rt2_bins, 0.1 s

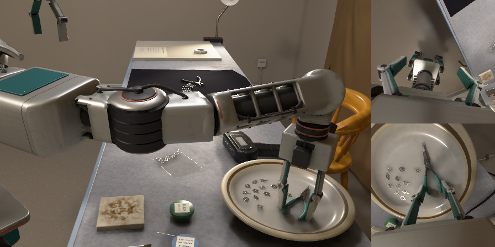R 547 -820 36, 0 0 -100, 12 -99 0, 49. L 445 -17 300, 0 0 -100, 0 -100 0, 144. Camera -73 -1025 510, 69 59 -42, 66 -75 3

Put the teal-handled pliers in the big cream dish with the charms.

0 128 128 128 128 128 128 97 128 128 128 128 128 128 0
